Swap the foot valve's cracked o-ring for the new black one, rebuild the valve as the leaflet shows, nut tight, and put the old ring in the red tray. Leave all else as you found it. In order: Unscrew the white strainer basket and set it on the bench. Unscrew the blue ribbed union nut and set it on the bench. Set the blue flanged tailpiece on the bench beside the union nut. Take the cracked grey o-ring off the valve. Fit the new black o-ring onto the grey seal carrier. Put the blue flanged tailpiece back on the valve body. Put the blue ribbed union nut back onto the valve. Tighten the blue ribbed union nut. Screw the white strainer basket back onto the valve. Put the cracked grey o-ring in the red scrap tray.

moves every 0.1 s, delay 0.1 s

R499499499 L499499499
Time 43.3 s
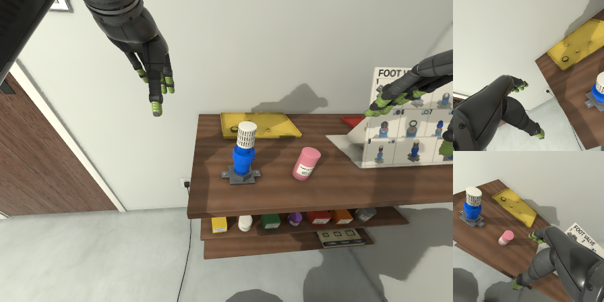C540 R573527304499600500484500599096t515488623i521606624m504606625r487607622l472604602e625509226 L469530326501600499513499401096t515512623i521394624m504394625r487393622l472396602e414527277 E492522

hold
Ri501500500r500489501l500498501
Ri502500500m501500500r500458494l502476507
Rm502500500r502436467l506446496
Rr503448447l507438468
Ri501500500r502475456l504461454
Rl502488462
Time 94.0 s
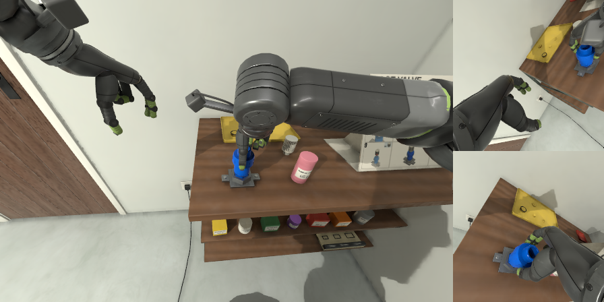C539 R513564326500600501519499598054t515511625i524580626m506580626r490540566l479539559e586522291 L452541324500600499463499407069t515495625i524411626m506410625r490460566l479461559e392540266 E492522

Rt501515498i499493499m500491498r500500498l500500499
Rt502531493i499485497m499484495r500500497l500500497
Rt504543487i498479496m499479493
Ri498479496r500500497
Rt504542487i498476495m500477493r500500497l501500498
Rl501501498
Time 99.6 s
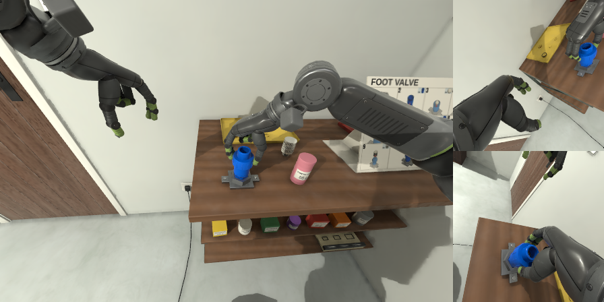C539 R514564327499600500406499534049t514514624i524578625m506577625r490543556l478542551e603540289 L452542325500600499463499407069t515495625i524411626m506410625r490460566l479461559e392540266 E492522

R499498499500481500500
R500499499500480500500
R500499499500480500500
R500499498500481500500e490503507
R500499498500481500500
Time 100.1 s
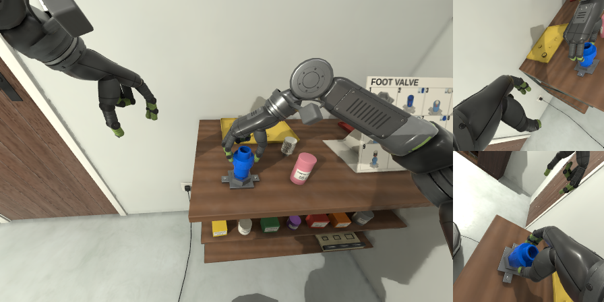C539 R514564327499600500400499501049t514514624i524578625m506577625r490543556l478542551e599543292 L452542325500600499463499407069t515495625i524411626m506410625r490460566l479461559e392540266 E492522

R500499498500482500500t505543486
R500499498500482500500
R500498498500482500500
R499498498500483500500
R500498499500484500500
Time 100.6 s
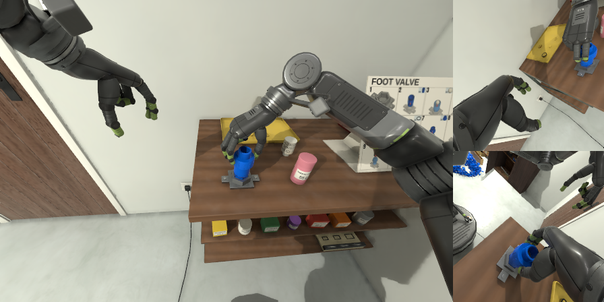C539 R514564327499600499405499470049t514514624i524578625m506577625r490543556l478542551e593545295 L452542325500600499463499407069t515495625i524411626m506410625r490460566l479461559e392540266 E492522

R500498499500485500500
R500498499500485500500e487498506
R500498498500486500500
R500499498500487499500
R500499498500488500500
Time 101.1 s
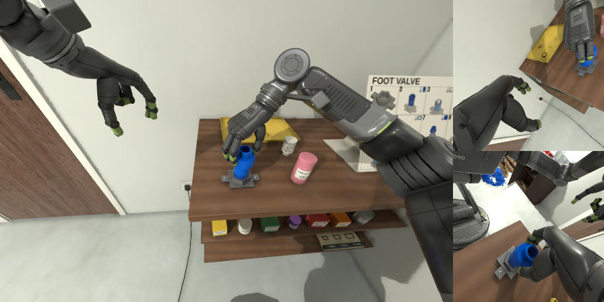C539 R514564327499600499415499447049t515514624i524578625m506577625r490543556l478542551e588544297 L452541324500600499463499407069t515495625i524411626m506410625r490460566l479461559e392540266 E492522

R500499499500490500500
R501499499500491500500
hold
hold
R500499499500499500500
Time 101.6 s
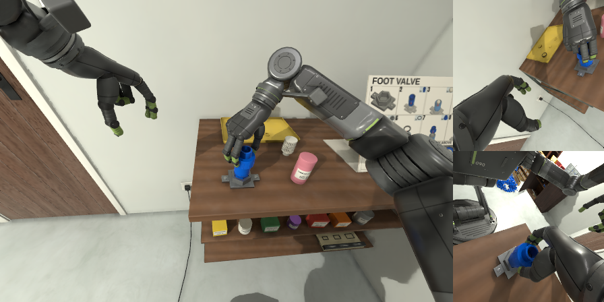C539 R514564327499600499422499437049t515514624i524578625m506577625r490543556l478542551e585544299 L452541324500600499463499407069t515495625i524411626m506410625r490460566l479461559e392540266 E492522

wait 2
Rt502523496i498488498m500489497
Rt501500500i500499500m500499500
Rt500499500i500501500m500501500
Rt500499500i500502500m500502500
Rt500499500i500502500m500502500
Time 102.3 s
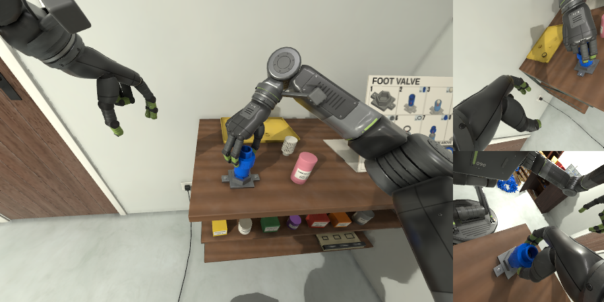C539 R514564327499600499423499437053t515511625i524579625m506578626r490543556l478542551e584544299 L452541324500600499463499407069t515495625i524411626m506410625r490460566l479461559e392540266 E492522

Rt500499500i500503500m500503500
Rt500493499i500508500m500508500r500498503l501498502
Rt500493500i500510500m500511500r500497504l500499503
Rt500495500i500506500m500507500r500498507l501498506
Rt500499500i500501500m500502500l500500504
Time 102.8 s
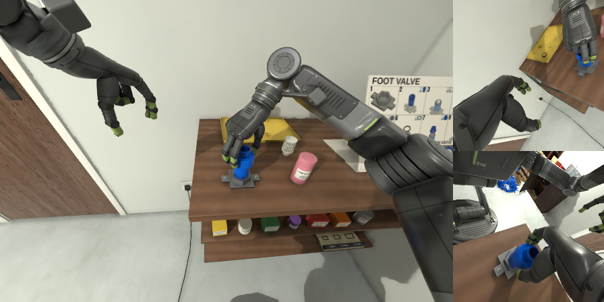C539 R514564327499600499423499437069t515504624i524589625m506588626r490541559l478541553e584544299 L452541324500600499463499407069t515495625i524411626m506410625r490460566l479461559e392540266 E492522

Rr500500504l500499502
Rl500500502
Rt500501500r500500502
Rr500500502
Rl500500501
R500499499500502500500
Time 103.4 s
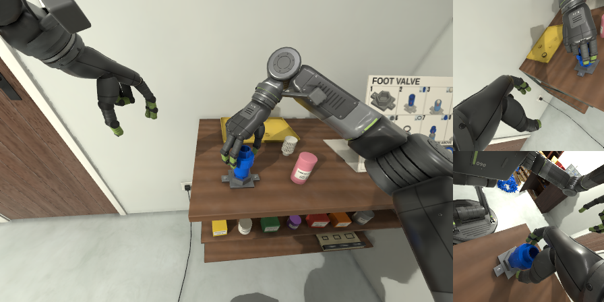C539 R514564327499600499423499437068t515505624i524588625m506589626r490540566l478540558e584544299 L452541324500600499463499407069t515495625i524411626m506410625r490460566l479461559e392540266 E492522

R501499499500509500500
R501498499500518500500l501499501
R501498499500524500500e521498491
R501498499500528500500
R501499499500530500500
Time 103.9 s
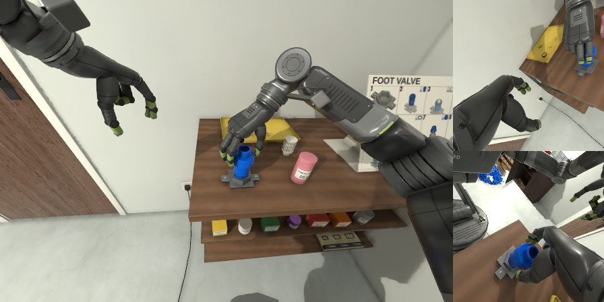C539 R514563327500600499407499464068t515505624i524588625m506589626r490540566l479539559e592543295 L452541324500600499463499407069t515495625i524411626m506410625r490460566l479461559e392540266 E492522

R500498499500532500500
R500498499501534500500
R500499499501536501500e520491486
R501499499500537501500
R501499498500538501500
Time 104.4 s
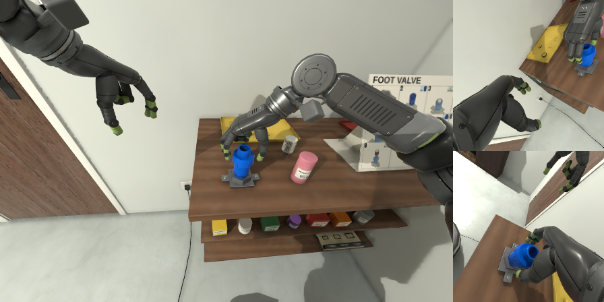C539 R514563326499600500403499523068t515505624i524588625m506589626r490540566l479539559e602540289 L452541324500600499462499407069t515495625i524411626m506410625r490460566l479461559e392540266 E492522

R500499499500539500500
R500499499500539500500e501482494
R500498499500540500500
R499498498500540500500
R499500498500539500500
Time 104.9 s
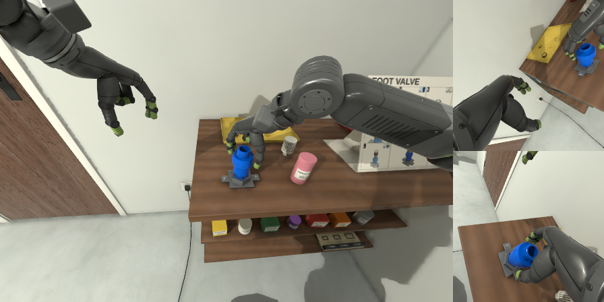C539 R514564326499600500439499579068t515505624i524588625m506589626r490540566l479539559e603532287 L452541325500600499462499407069t515495625i524411626m506410625r490460566l479461559e392540267 E492522

R499500499500539500500
R499499500500538500500e476480507
R499498499500538500500
R500498499500536500500
R500498499500534500500
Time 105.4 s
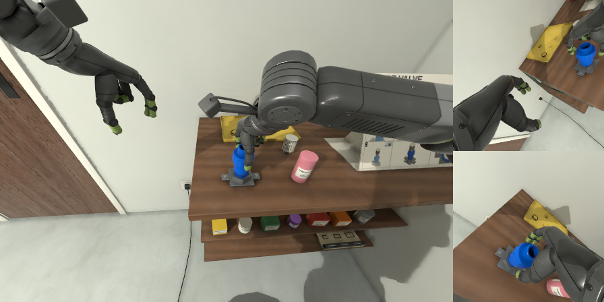C539 R513563325499600501500499600068t515505624i524588625m506589626r490540566l479539559e591522289 L452540324500600499463499407069t515495625i524411626m506410625r490460566l479461559e393539266 E492522

R500499499500532500500
R500499498500529499500e472482503
R499499498500526499500e473474497
R500499498500523500500e476472493
R500500499500515500500
